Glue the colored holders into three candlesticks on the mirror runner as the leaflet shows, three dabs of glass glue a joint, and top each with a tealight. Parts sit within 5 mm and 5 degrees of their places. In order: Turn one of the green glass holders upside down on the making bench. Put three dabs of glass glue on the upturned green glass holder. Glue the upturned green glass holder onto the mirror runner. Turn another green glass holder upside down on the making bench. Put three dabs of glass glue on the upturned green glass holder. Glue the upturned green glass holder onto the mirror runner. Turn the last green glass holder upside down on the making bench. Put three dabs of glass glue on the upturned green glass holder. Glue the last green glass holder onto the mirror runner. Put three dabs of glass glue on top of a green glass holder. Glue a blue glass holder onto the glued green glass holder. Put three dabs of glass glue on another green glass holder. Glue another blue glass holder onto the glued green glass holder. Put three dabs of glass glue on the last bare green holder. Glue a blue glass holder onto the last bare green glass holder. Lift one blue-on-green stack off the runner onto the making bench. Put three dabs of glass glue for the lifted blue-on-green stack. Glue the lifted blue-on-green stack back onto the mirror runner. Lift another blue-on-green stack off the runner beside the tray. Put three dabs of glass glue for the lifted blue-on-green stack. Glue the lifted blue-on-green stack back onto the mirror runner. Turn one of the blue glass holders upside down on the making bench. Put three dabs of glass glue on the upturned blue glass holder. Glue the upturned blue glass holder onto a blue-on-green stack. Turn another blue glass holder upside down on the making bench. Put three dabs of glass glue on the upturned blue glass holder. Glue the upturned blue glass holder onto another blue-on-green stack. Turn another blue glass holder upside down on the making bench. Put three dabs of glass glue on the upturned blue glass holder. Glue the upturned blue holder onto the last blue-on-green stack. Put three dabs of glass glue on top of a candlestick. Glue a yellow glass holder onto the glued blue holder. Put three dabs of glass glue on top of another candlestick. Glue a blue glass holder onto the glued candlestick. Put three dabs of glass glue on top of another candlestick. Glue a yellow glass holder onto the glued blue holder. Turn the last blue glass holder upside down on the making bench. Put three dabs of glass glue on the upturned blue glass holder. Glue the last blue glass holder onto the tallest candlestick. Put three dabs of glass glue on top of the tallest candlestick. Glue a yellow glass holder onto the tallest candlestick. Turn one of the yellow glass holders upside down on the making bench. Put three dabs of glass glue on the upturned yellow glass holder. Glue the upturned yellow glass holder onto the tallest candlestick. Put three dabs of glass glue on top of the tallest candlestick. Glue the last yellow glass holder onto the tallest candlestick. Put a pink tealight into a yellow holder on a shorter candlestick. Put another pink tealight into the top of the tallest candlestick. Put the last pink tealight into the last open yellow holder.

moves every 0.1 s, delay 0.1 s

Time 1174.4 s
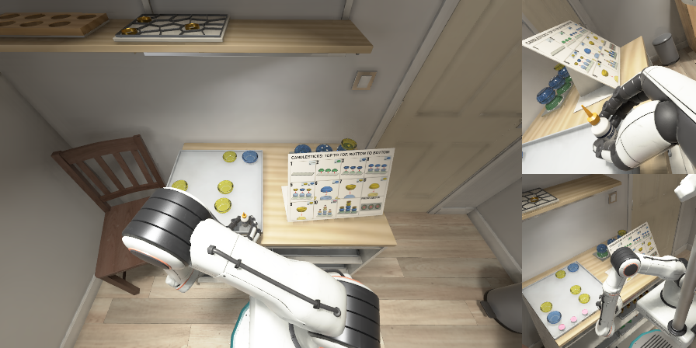C549 R485691355517537591598499482028t522541677i534589678m509590678r486559584l470558576e467572292 E500550

R501499500499500500500
hold
hold
hold
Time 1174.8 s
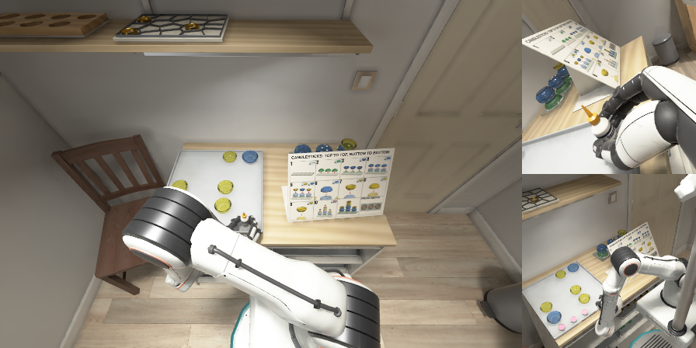C549 R485691355517538591598499482028t522541677i534589678m509590678r486559584l470558576e467572292 E500550

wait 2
R501500500
Rt502507499m499496498
hold
R501499500
hold
R501500500
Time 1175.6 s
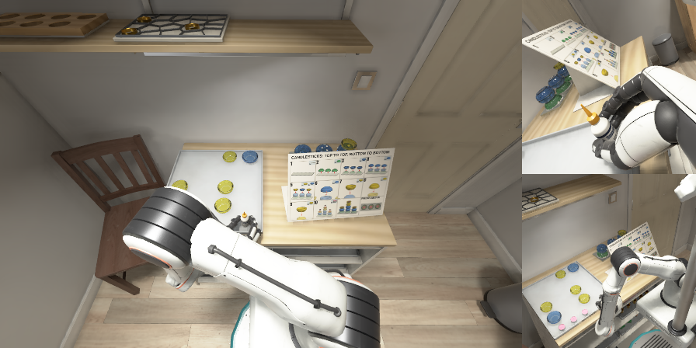C549 R485691355517538591598499482027t523540677i534589678m509589678r486559584l470558576e467572292 E500550

R502501500
R502501500
R503502499
Rt500507498
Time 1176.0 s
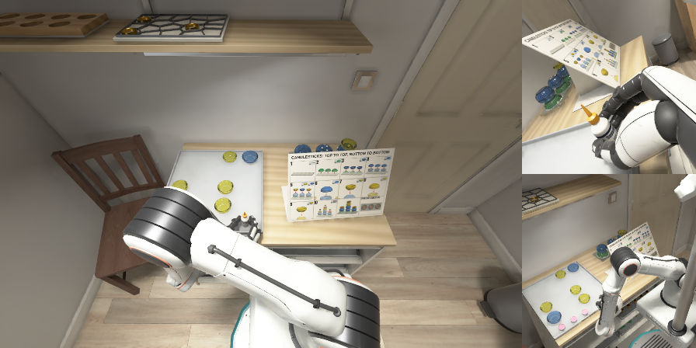C549 R485691355517538591598499482027t523540677i534589678m509589678r486559584l470558576e467572293 E500550

R501499500
hold
hold
hold
hold
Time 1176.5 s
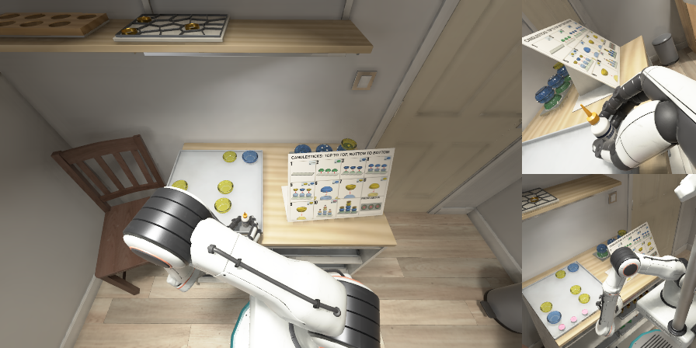C549 R485691355517538591598499482027t523540677i534589678m509589677r486559584l470558576e467572293 E500550

Rt499507499
Rt499506499m500498499
Rt500502500i500499500m500499500
Rt501500500i500501500m500501500
Rt501499500
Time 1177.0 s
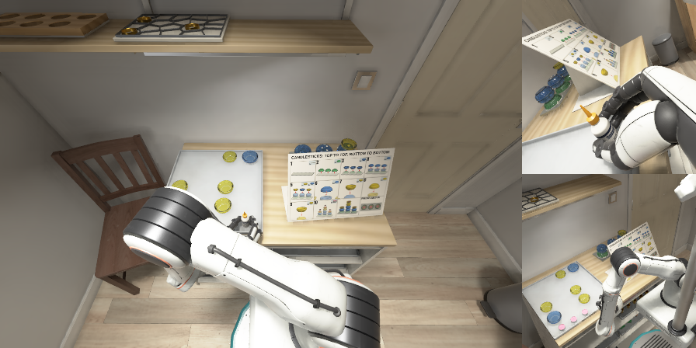C549 R485691355517538591598499482028t522540677i534589678m509590677r486559584l470558576e467572293 E500550

Rt500498500i500502500m500502500
Rt500498500i500503500m500502500
Rt500496500i500505500m500505500r500500501
Rt500491499i500511500m500510500r500498504l500499502
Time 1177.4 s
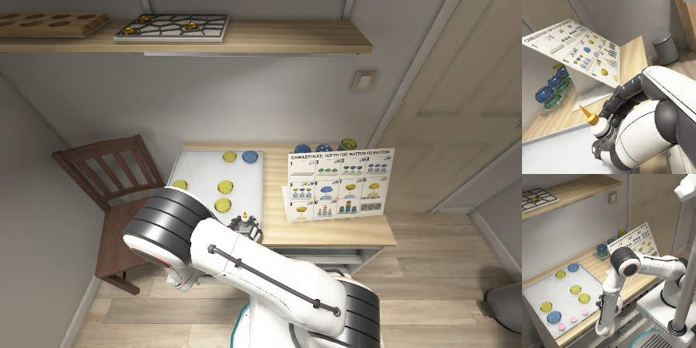C549 R485691355517538591598499482032t523538677i534591678m509592678r486559584l470558576e467572293 E500550

Rt499487499i500515500m500515500r500497505
Rt499489500i500513500m500513500r500497505l500499502
Rr500500503l500499502
Rr500500503l500500502
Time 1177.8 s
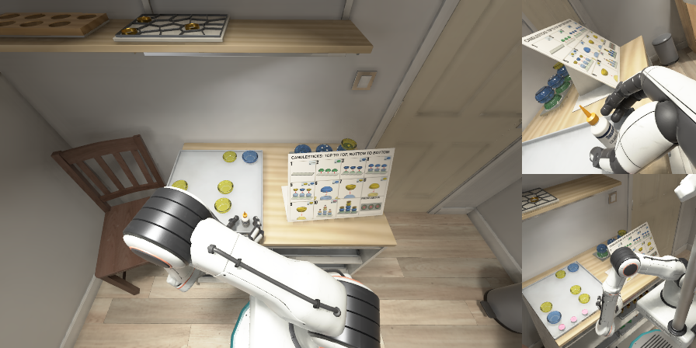C549 R485691355517538591598499482060t522525676i534607678m509607678r486556589l469557578e467572293 E500550

Rr500500503l500500502
Rr500500503l501500502
Rr500501502l500500502
Rl500500502
Rl500500503
hold
